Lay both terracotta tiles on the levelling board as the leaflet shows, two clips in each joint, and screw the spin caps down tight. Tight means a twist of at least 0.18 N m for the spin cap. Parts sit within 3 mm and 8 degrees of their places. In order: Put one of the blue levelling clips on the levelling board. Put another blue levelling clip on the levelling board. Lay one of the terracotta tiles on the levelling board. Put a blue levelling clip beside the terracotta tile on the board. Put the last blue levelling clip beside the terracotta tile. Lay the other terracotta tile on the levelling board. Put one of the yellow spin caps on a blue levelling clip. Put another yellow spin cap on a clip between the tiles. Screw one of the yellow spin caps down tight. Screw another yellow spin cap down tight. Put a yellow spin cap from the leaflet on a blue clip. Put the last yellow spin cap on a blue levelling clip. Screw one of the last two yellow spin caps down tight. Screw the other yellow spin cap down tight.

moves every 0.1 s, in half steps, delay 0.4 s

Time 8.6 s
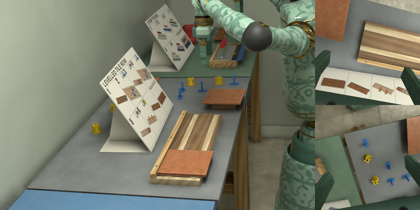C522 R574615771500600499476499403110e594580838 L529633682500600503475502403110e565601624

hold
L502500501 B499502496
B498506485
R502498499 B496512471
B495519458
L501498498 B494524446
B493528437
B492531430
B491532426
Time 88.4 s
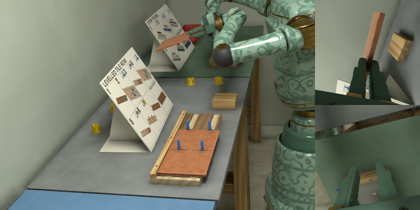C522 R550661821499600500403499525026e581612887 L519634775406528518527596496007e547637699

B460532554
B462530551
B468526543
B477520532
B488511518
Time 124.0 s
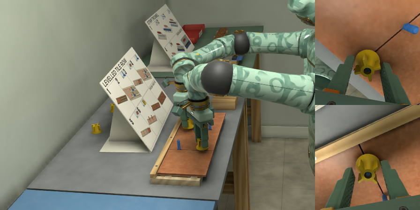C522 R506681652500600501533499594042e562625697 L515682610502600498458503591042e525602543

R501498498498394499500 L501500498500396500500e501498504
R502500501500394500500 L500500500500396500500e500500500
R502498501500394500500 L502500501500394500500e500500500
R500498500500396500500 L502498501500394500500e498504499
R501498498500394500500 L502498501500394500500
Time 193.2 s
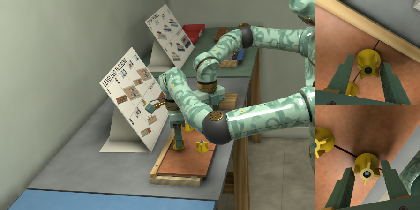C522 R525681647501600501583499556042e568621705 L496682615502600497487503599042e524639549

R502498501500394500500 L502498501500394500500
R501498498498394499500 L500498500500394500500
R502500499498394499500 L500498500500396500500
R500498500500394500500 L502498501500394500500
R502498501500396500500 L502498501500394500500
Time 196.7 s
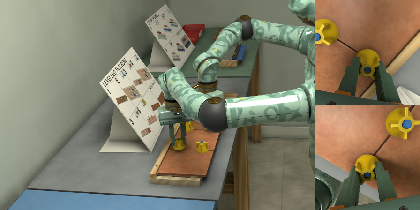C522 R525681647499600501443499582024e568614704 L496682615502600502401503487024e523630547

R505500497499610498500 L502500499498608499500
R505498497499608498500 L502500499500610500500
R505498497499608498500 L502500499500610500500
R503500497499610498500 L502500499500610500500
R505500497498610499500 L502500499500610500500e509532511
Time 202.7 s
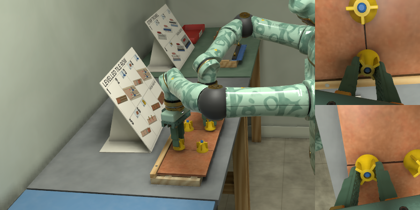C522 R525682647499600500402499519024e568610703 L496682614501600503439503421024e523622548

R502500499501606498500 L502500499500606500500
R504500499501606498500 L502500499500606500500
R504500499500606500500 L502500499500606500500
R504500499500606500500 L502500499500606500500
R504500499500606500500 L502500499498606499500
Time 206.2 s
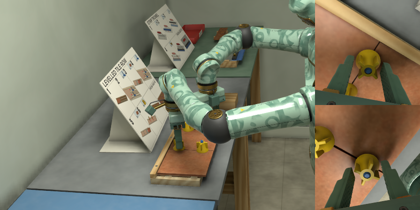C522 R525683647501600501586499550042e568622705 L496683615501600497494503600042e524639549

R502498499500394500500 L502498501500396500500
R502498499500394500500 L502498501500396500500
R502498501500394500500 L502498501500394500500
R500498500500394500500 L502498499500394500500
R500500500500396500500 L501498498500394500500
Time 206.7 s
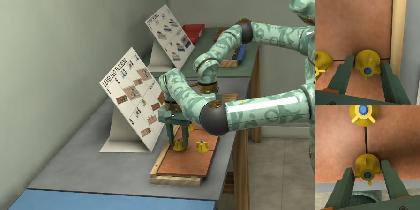C522 R525682647500600501497499600042e568616704 L496683615503600500409503542042e523632548

R501500498500396500500 L500498500500394500500
R502498501500394500500 L502498501500394500500
R502498501500394500500 L502498501500396500500
R502500501500394500500 L502498499500396500500
R501498498500394500500 L501498498500394500500
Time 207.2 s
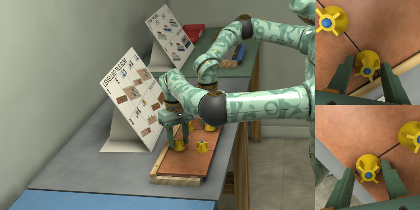C522 R526683647499600501415499553042e568612703 L496683614501600502415502448042e523625548

R500498500500394500500 L500498500500394500500
R500498500501418498500 L502498501502418501500
R502498501501460498500 L502498501502460501500
R502500499500490500500 L501500498500490500500
hold
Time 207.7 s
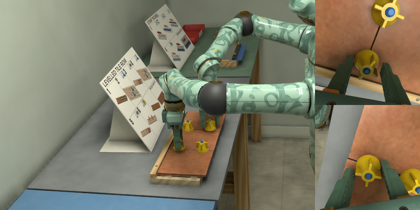C522 R526682647499600500409499459042e568609702 L496683614499600502496502400042e523618549

R500498500500500500473 L500498500500500500473
R500498500
hold
hold
R502500499500524500500 L502498499500524500500
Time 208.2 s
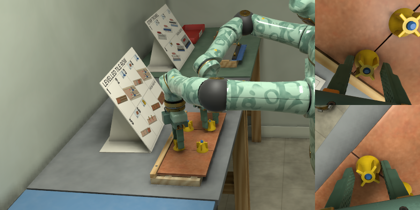C522 R526683647500600499424499435042e568608702 L496683614499600502524502403040e523616549

R502500499500566500500 L502500499500566500500
R502500499500596500500 L502500499500596500500
R502500499500606500500 L502500499500606500500
R502500499500606500500 L502500499500606500500
R502500501500606500500 L502500499500606500500
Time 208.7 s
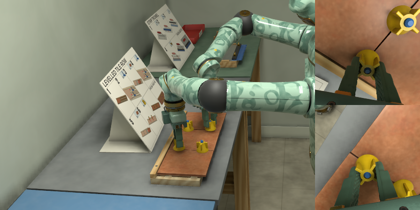C522 R526682647499600500416499445024e568608702 L496683614499600502511503401024e523616549

R502500501500606500500 L502498499500606500500
R502500501500606500500 L502498499498606499500
R502498501502606501500 L502500499498606499500
R504498499502606499500 L502500499500606500500
R504498499501606498500 L502500499500606500500
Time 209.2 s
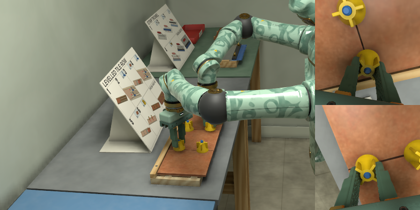C522 R526683647499600500404499529024e568611703 L496683614501600503431503428024e523624547

R504500499500606500500 L502500499500604500500
R504500499500606500500 L502500499500604500500
R504498499501606498500 L502500499500606500500
R504500499501606498500 L502500499498606499500
R504500499501606498500 L502498499498606499500
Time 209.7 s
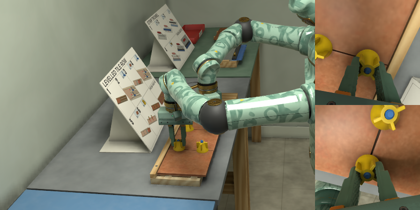C522 R525683647499600501471499596024e568615704 L496683615503600501402502518024e523631547

R502500499499606498500 L502498499500606500500
R503500497498606499500 L502500499500606500500
R505500497500606500500 L502500499500606500500
R505498497500606500500 L502500499500606500500
R504500499499606498500 L502500499500606500500
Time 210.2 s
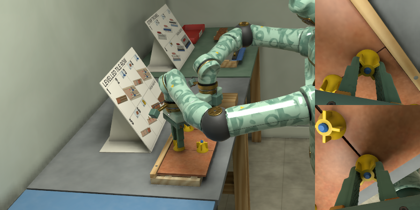C522 R525683647500600501571499571024e568620705 L496683615502600498469503595024e524637549

R502500499499606498500 L502500499500606500500
R503500497499606498500 L502500499500606500500
R503500497498606499500 L502498499500606500500
R502498499500582500500 L502498499500582500500
R502498499498540499500 L502498499500542500500
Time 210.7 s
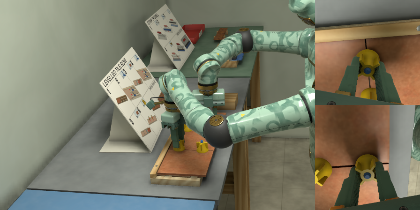C522 R525683647500600500598500480024e568626706 L496683615500600497562502579024e525643550

hold
R503498497500502500500
R503498497500500500500
hold
hold
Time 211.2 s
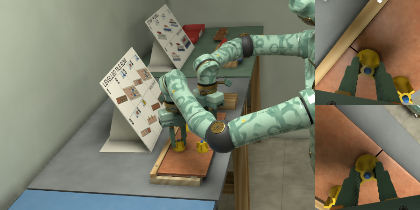C522 R526683647501600500564499424024e568631705 L497684615498600499597502523024e527648552

R502498499500500500518 L501498498500500500518
hold
hold
hold
R502500501498476499500 L502500501500476500500
R502500499498434499500 L502500501500434500500e495490496
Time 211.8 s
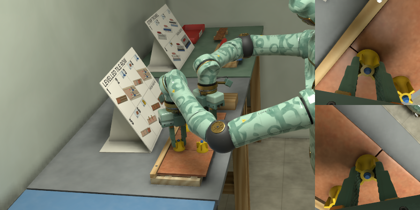C522 R526683647501600500564500423032e568631705 L497684615498600499597502523026e527648552

R500498500500404500500 L502498499500404500500
R500498500500396500500 L501498498500396500500
R500498500500394500500 L500498500500396500500
R502498499500394500500 L502498501500394500500
R502498499500394500500 L502498501500394500500
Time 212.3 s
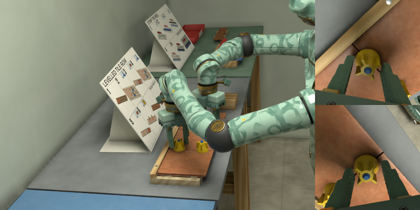C522 R526683647501600499579499439042e568630706 L497684615498600498590502544042e526647551

R502498499500394500500 L500498500500394500500
R500498500500394500500 L501498498500394500500
R500498500499394502500 L502498499500394500500
R502500501500396500500 L502498499500396500500
R502498501500396500500 L500498500500396500500e499482498
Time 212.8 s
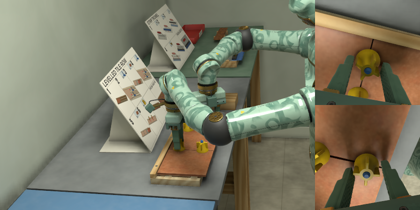C522 R526683647501600500597499523042e568623705 L496684615500600497524503597042e524640549

R500498500500394500500 L500498500500394500500
R501498498500394500500 L502498501500394500500
R501500498500394500500 L502498501500394500500
R500498500500394500500 L500498500500394500500
R502498501500394500500 L501498498500394500500
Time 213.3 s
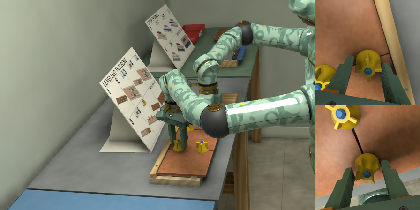C522 R526683647500600501536499593042e568618705 L496684615502600499433503574042e523634548

R502498501500394500500 L502498499500394500500
R502498501498396499500 L502498501500394500500
R500500500498396499500 L500498500500396500500
R500500500500394500500 L500500500501396498500
R500498500500394500500 L502498501500394500500
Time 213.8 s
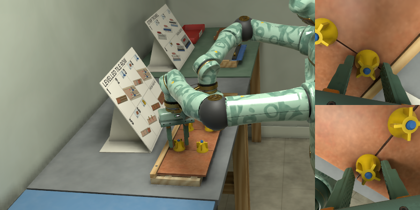C522 R525683647499600501434499575042e568613703 L496684615502600501403502475042e523627548

R502498499500394500500 L502498499500394500500
R502498501500394500500 L502498499500396500500
R502498499500418500500 L500498500500418500500
R500498500500460500500 L500498500500460500500
R500500500 L502498501500490500500
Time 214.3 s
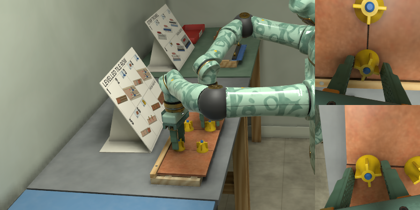C522 R526683647499600500401499487042e568610702 L496684614500600502467502406042e523620548

hold
R502500499500500500473 L501500498500500500473
L501500498
hold
hold
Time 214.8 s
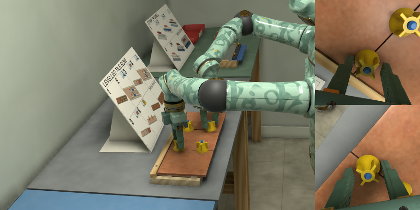C522 R526683647500600499424499435042e568608702 L496684614499600502523502403042e523616549

R502498501500524500500 L502498499500524500500
R502498501500566500500 L502500499500566500500
R502498499500596500500 L502500499500596500500
R502500499500604500500 L502500499500604500500
R502500499500606500500 L502500499500606500500
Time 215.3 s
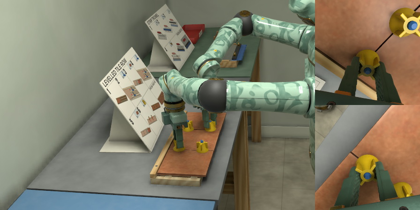C522 R526683647499600499424499435024e568608702 L496684614499600502523502403024e523616549

R502498499500606500500 L502500499500606500500
R502498499501606498500 L502500499500606500500
R504500499501606498500 L502500499500606500500
R504498499500606500500 L502500499500606500500
R504498499500606500500 L502500499500606500500
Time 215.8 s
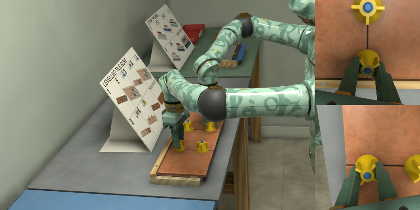C522 R526683647499600500401499510024e568611703 L496684614501600503446503416024e523623548

R504498499501606498500 L502500499500606500500
R502498499501606498500 L502500499500606500500
R502498499500606500500 L502500499500606500500
R505498497500606500500 L502500499498606499500
R505498497501606498500 L502500499498604499500
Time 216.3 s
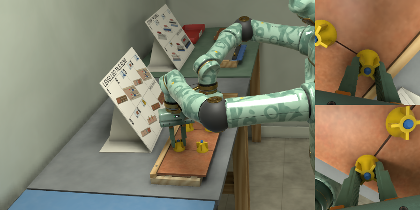C522 R525683647499600500453499588024e568615704 L495684615502600501400502498024e523630547

R504500499501606498500 L502500499500604500500
R504500499498606499500 L502500499500606500500
R504498499498606499500 L502500499500606500500
R505500497499606498500 L502498499500606500500
R503500497499606498500 L503498497500606500500
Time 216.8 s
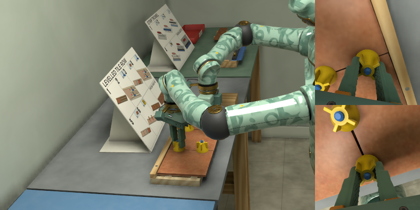C522 R525683647500600501548499588024e568619705 L496684615503600498443503582024e524636548

R505498497501606498500 L503500497500606500500
R504498499500606500500 L502500499500606500500
R502498499498606499500 L502500499500606500500
R502500499498606499500 L501500498500606500500
R503498497498582499500 L501500498500582500500
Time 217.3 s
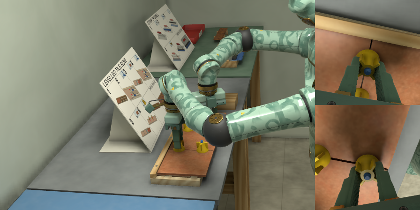C522 R525684647500600500598500519024e568625706 L496684615501600498527502596024e525643550

R503498497498540499500 L501500498499540502500
hold
hold
R502498499500500500518 L502498499500500500518
hold
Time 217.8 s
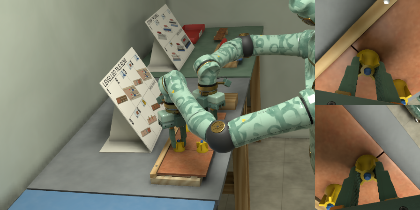C522 R526684647500600500568500427024e568631705 L497684615499600499596502528024e527648552

hold
L500498500
R502500501500492500500 L500498500500492500500
R502500499500456500500 L502498501500456500500
R501498498500416500500 L502498501500418500500
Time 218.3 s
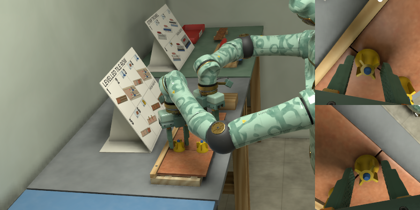C522 R526684647500600500564500423042e568631705 L497684615498600499597502523042e527649552

R500498500500398500500 L500498500500398500500e494482494
R502498501500394500500 L501498498500394500500
R502498501500394500500 L502500499498394499500
R500498500500394500500 L502498499500394500500
R500498500500394500500 L502498501500394500500
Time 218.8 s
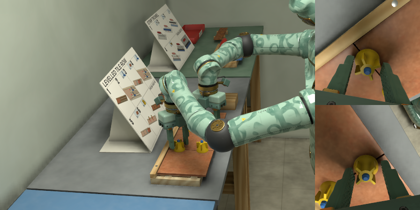C522 R526684647500600500585500447042e568629705 L497684615499600498586502552042e526646551

R500498500500394500500 L500498500500396500500
R502500499500394500500 L500498500500394500500
R501498498500396500500 L501500498500394500500
R501498498500394500500 L502498499500394500500
R500498500500394500500 L502498501500396500500
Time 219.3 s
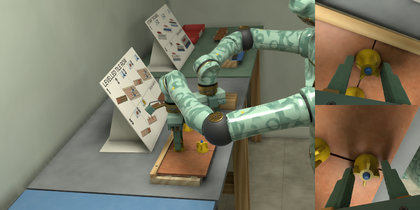C522 R526684647501600500595499532042e568623705 L496684615501600497514502599042e524640549

R502498501500394500500 L502498501500396500500
R502498501500396500500 L500498500500394500500
R502500499500396500500 L502498499500394500500
R501498498500400500500 L502498499500402500500
R502498501500438500500 L500498500500438500500
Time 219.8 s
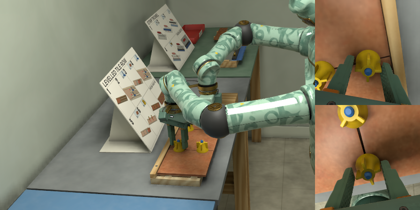C522 R525684647500600501526499597042e568618704 L496684615503600499425503567042e523633548

R500498500500478500500
hold
R502498501500500500473 L502498501500500500473
R502498501
hold
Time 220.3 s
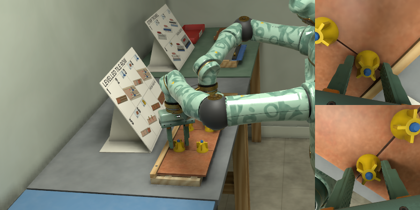C522 R526684646499600501437499577042e568614703 L496684615502600501402502478042e523627548

hold
R502500499500508500500 L502498499500508500500
R502500499500542500500 L502498499500544500500
R502500499500580500500 L502500499501582498500
R502500499500600500500 L502500499501598498500
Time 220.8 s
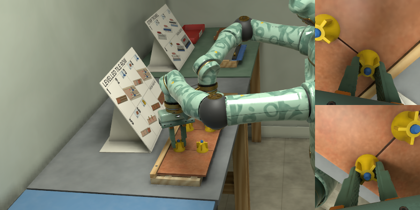C522 R525684647499600501435499576025e568614703 L496684615502600501403502476025e523627548

R502500499500604500500 L502500501502602501500
R502500499500604500500 L502500501502604501500
R502500499500604500500 L502500499501604498500
R502500499502604501500 L502500499501602498500
R502500499502596501500 L502500499502596501500
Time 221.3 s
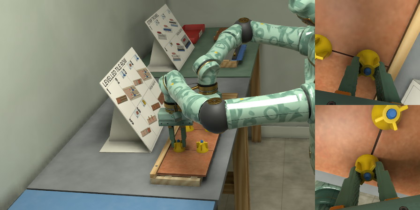C522 R525684647500600501470499595024e568616704 L496684615503600500401503517024e523631548

R502500499500560500500 L502500499502562499500
R502500499500522500500 L502500499501524498500
hold
hold
R502500499502522501500 L502500499501522498500
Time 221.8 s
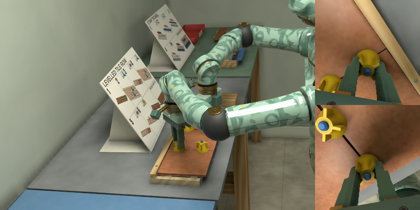C522 R525684647500600500567499574024e568621705 L496684615501600498463503593024e524637548

R502500499502542501500 L502500499501542498500
R502500499500532500500 L502500499501532498500
R502500499500512500500
L502500499501504498500
hold
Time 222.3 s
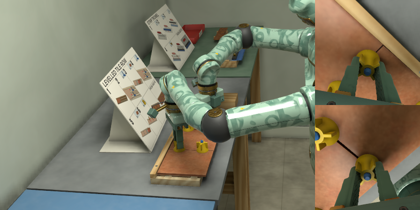C522 R525684647500600500578499563024e568622705 L496684615501600497479503598024e524638549

R502500499500506500500 L502500499501506498500
R502500499500528500500 L502500499501528498500
R502500499500548500500 L502500499501548498500
R502500499500538500500 L501500498501540498500
hold
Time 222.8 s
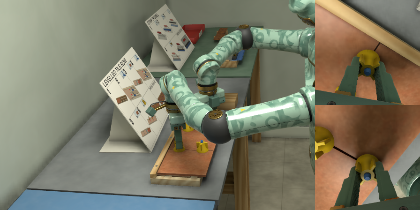C522 R525684647501600500586499551024e568623705 L496684615501600497493503600024e524639549

hold
hold
R502500499500520500500 L502500499501514498500
R502500499500536500500e500500500 L502500499501524498500
R502500499500528500500 L502500499501520498500
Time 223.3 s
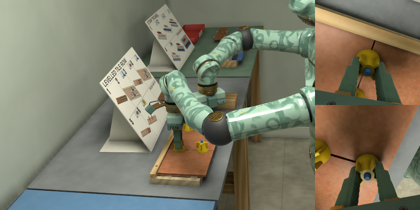C522 R525684647501600500596499530024e568624706 L496684615500600497516503599024e525641549

R502500499500514500500
hold
hold
R502500499500506500520 L502500499501506498520
hold
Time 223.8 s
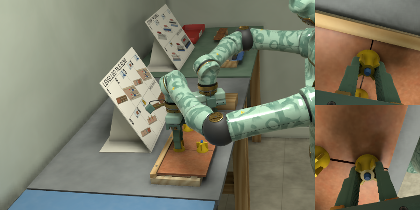C522 R525684647500600500599499516024e568624705 L496684615500600497525503597024e525641549

hold
R500498500500502500500
hold
hold
R501474498 L500470500
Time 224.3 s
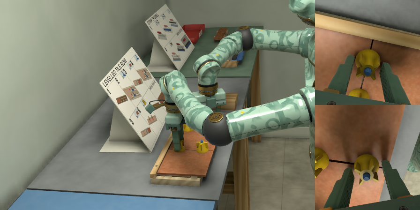C522 R526684647501600500599499513044e568624705 L496684615500600497527503596044e525641549

R501450502500502500500 L503440497500500500516
R506438514500512500500 L513420479
R512440529500524500516 L522416461
R513444541500530500500 L528414448
R514448550500534500500 L532420443
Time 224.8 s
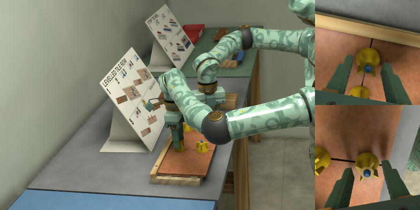C522 R525680647501600500599499512044e568623705 L496680615501600497528502596044e524640549

R515450555501536498500 L528438448
R514454557501534498500 L523460459
R516458557500534500500 L513480477
R516462557500534500500
R515472553501532498500 L502500499
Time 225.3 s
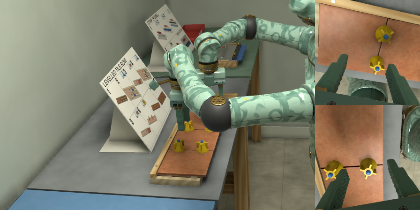C522 R528665657500600500599500488060e574615712 L503659604500600498528502596060e523625538

R513480541502526499500
R508490523502514501500
R504496507
R502498501500500500500
hold
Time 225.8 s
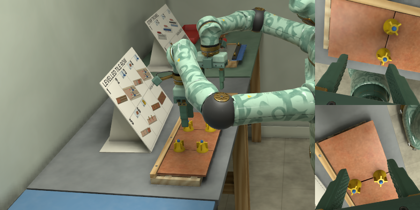C522 R532656672501600499591499458060e584611721 L505656600501600497528502596060e524620532

hold
hold
hold
hold
hold
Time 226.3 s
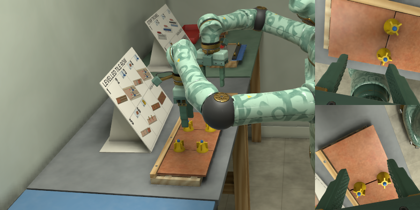C522 R533655674501600500589499455060e586610722 L505656600501600497528503596060e524621532

hold
hold
hold
hold
hold
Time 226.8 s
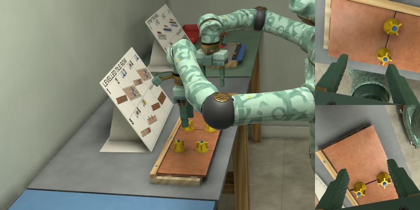C522 R533655674501600500589499455060e586610722 L505656600501600497528503596060e524620532

done
